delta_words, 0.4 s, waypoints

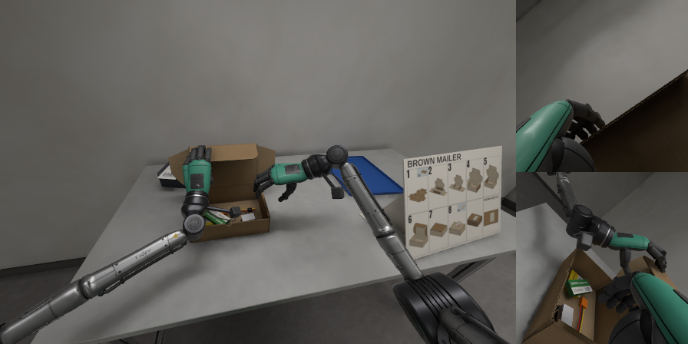R 47 363 400, -34 92 18, -94 -33 -9, 63, tips 15 8 124, 21 85 125, 4 86 125, -12 86 121, -28 88 109. L -155 299 484, -11 26 96, 2 97 -26, 66, tips 15 -8 125, 21 -89 125, 4 -90 126, -12 -88 122, -26 -91 108. Base. Head -10 26. Camera 1294, 1 56 83, 100 -2 0

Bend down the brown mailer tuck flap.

R right 17 up 11 away 7 tipnear 9 cw 10 tipleft 10 close 1t500500500i500500500m500500500r500500500l500499500 L left 24 down 6 near 49 tipnear 1 cw 5 tipright 13 close 6t500501500i500506500m500507499r500503500l499503501 B500500500
